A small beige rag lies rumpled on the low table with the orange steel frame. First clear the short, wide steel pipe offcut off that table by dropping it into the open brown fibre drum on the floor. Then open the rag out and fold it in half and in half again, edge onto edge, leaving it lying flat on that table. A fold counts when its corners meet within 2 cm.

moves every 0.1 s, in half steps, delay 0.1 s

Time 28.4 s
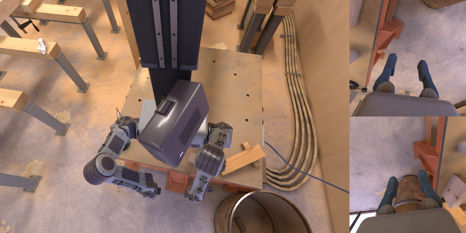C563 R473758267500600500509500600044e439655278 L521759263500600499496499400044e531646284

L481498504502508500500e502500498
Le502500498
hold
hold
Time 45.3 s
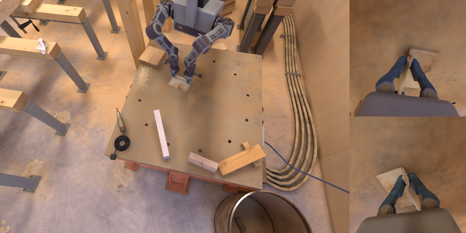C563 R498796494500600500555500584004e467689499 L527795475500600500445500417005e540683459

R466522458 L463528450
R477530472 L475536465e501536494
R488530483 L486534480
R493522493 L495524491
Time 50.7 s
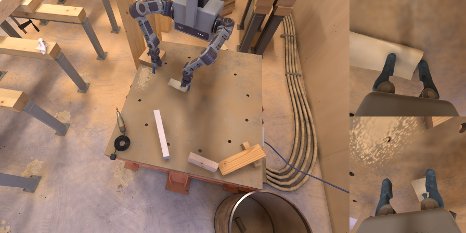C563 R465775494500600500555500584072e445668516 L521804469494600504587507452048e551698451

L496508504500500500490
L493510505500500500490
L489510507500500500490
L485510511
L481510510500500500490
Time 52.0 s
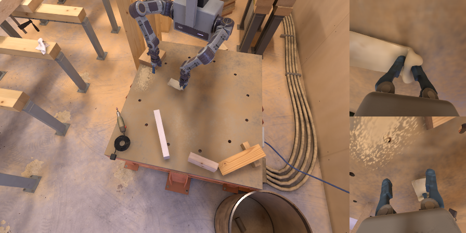C563 R464775494500600500555500584072e445668516 L516804472493600504587508451008e548699453

hold
hold
hold
L502488500497500494500
L496468504495500489500
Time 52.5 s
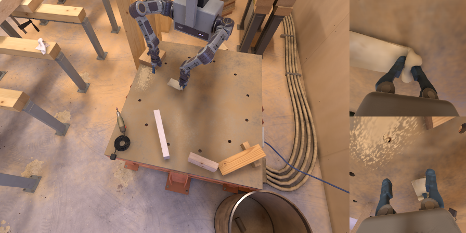C563 R464775494500600500555500584072e445668516 L516804472493600504587508451007e548698453

L485452511493500487500
L472446515495500489500
L459454524
L447468529
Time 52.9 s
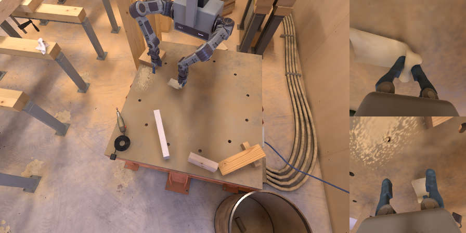C563 R465775494500600500555500584072e445668516 L513796473499600501587502451007e543692456

L440490534498500498500
L438508534
L446524533
L455532528
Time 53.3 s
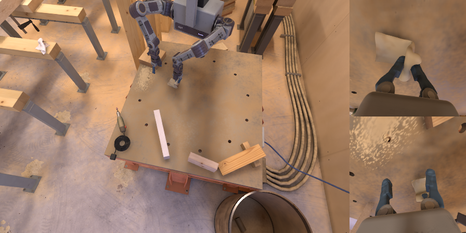C563 R465775494500600500555500584072e445668516 L503795479500600500587500451007e536694463

L472524517
L485514509
hold
hold
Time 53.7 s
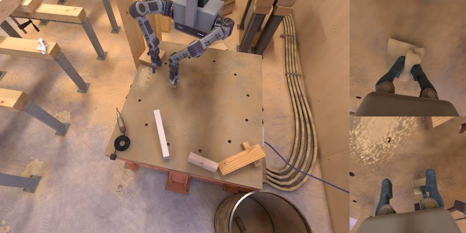C563 R465775494500600500555500584072e445668516 L499798482500600500587500451007e533698466

hold
L500500500500500500527
hold
hold
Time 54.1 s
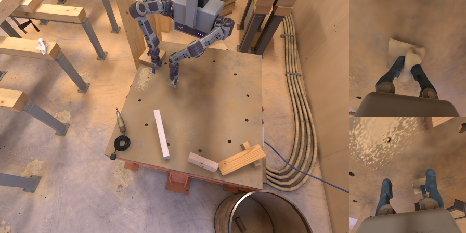C563 R465775494500600500555500584072e445668516 L499798482500600500587500451014e533698466

hold
hold
hold
L500496500500500500521
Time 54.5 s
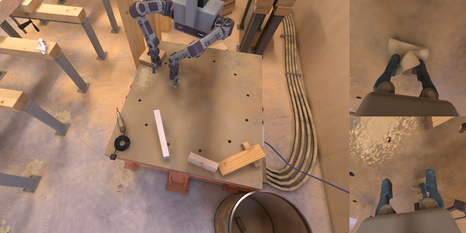C563 R465775494500600500555500584072e445668516 L499798482500600500587500451034e533698466

L494474503
L487454505500502500522
L489458505500514500500
L494476501500528500500e500488496
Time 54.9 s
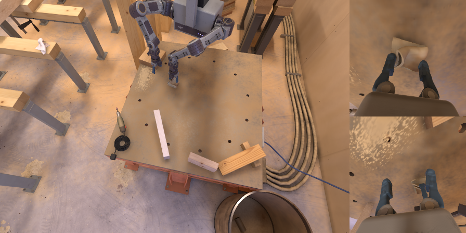C563 R465775494500600500555500584072e445668516 L497793482500600500586500449057e533693466

L498496498500548498500e502504498
L500504496500562500500
L501508494500572500500e500508498
L501508494500574500500e498506500
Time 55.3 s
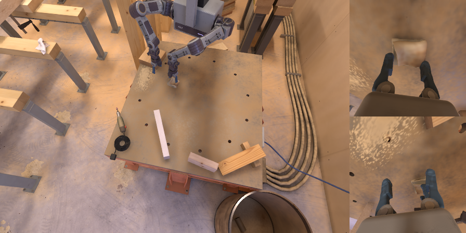C563 R465775494500600500555500584072e445668516 L497793482500600500565500424056e533694466

L501512494500568500500e502512498
L500514496500556500500e500514500
L500526498500536500500e502522502
L500536498500518500500e497532506
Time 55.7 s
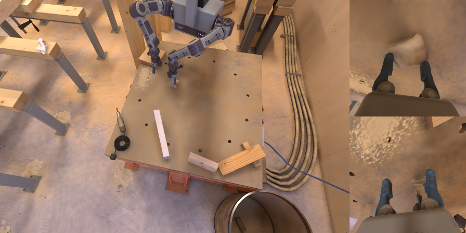C563 R465775494500600500555500584072e445668516 L497795481500600500536500407056e533696466

L500546500e499542508
L500546500e501550506
L500534500
L502520500
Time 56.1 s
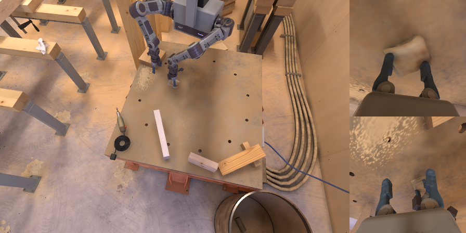C563 R465775494500600500555500584072e445668516 L497802481500600500533500406057e533703467

hold
hold
hold
L502486500
L502458500500500500503
